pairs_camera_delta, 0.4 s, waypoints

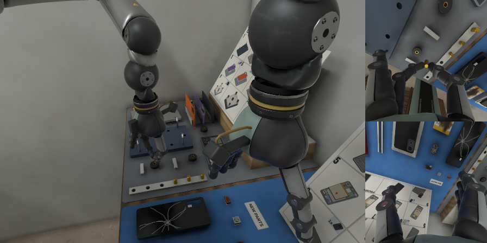R 113 108 331, 5 85 53, -57 -41 71, 126, tips 0 -75 145, 23 74 147, 0 74 147, -23 74 147. L -78 94 605, 6 85 52, 66 36 -66, 4, tips 0 13 144, 23 -87 141, 0 -10 146, -23 -85 142. Base. Camera 464, -5 -85 -53

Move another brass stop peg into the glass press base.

R: position x=-1 y=-1 z=+1 rotation rx=-0.1 ry=+0.0 rz=+0.0 thumb thumb_x=+0 thumb_y=+0 thumb_z=+0 index index_x=+0 index_y=+0 index_z=+0 middle middle_x=+0 middle_y=+0 middle_z=+0 ring ring_x=+0 ring_y=+0 ring_z=+0 | L: position x=-31 y=-32 z=+85 rotation rx=-0.7 ry=-15.5 rz=-9.2 grip=-4 thumb thumb_x=+0 thumb_y=-10 thumb_z=-4 index index_x=+0 index_y=+1 index_z=+0 middle middle_x=+0 middle_y=+17 middle_z=-8 ring ring_x=+0 ring_y=+4 ring_z=+1 | base forward=+0 left=+0 turn_left=+0.0
